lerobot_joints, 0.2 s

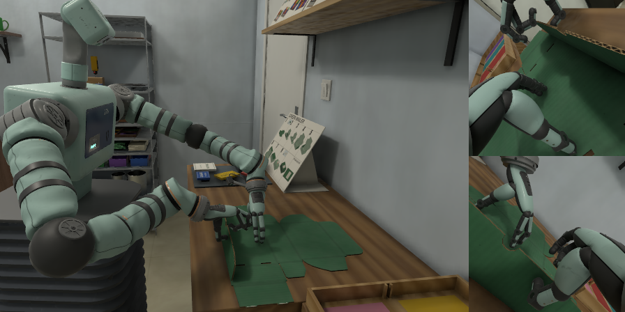R joints 41 56 -57 124 19 -76 98, 500 -155 859, 41 6 -91, 90 14 42, 29, tips 13 10 91, 13 67 91, 5 37 62. L joints 72 20 -62 60 104 -63 -22, 553 -48 815, 0 1 -100, -16 99 1, 81, tips 13 10 103, 18 -88 105, 3 -89 106. Torso joints 230. Camera 490 -896 1276, 0 96 -27, 100 1 2
{"right_j1.pos": 41.0, "right_j2.pos": 55.8, "right_j3.pos": -56.7, "right_j4.pos": 124.2, "right_j5.pos": 18.7, "right_j6.pos": -75.9, "right_j7.pos": 97.7, "right_grip.pos": 36, "right_thumb_x.pos": 13.0, "right_thumb_y.pos": 10.2, "right_thumb_z.pos": 90.8, "right_index_x.pos": 13.1, "right_index_y.pos": 67.5, "right_index_z.pos": 91.4, "right_middle_x.pos": 5.2, "right_middle_y.pos": 36.6, "right_middle_z.pos": 62.2, "left_j1.pos": 71.8, "left_j2.pos": 20.1, "left_j3.pos": -62.0, "left_j4.pos": 60.1, "left_j5.pos": 103.7, "left_j6.pos": -62.7, "left_j7.pos": -21.5, "left_grip.pos": 100, "left_thumb_x.pos": 12.7, "left_thumb_y.pos": 10.5, "left_thumb_z.pos": 103.1, "left_index_x.pos": 17.7, "left_index_y.pos": -88.2, "left_index_z.pos": 104.6, "left_middle_x.pos": 3.5, "left_middle_y.pos": -89.5, "left_middle_z.pos": 105.7, "t1.pos": 229.6}

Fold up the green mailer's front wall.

{"right_j1.pos": 41.9, "right_j2.pos": 54.8, "right_j3.pos": -56.7, "right_j4.pos": 121.5, "right_j5.pos": 18.1, "right_j6.pos": -73.9, "right_j7.pos": 97.0, "right_grip.pos": 35, "right_thumb_x.pos": 12.5, "right_thumb_y.pos": 10.6, "right_thumb_z.pos": 90.5, "right_index_x.pos": 13.1, "right_index_y.pos": 67.6, "right_index_z.pos": 91.4, "right_middle_x.pos": 5.3, "right_middle_y.pos": 36.7, "right_middle_z.pos": 62.7, "left_j1.pos": 72.3, "left_j2.pos": 19.0, "left_j3.pos": -62.6, "left_j4.pos": 58.1, "left_j5.pos": 103.8, "left_j6.pos": -63.6, "left_j7.pos": -21.5, "left_grip.pos": 100, "left_thumb_x.pos": 12.7, "left_thumb_y.pos": 10.4, "left_thumb_z.pos": 102.8, "left_index_x.pos": 17.8, "left_index_y.pos": -89.7, "left_index_z.pos": 104.4, "left_middle_x.pos": 1.7, "left_middle_y.pos": -90.5, "left_middle_z.pos": 107.0, "t1.pos": 229.2}
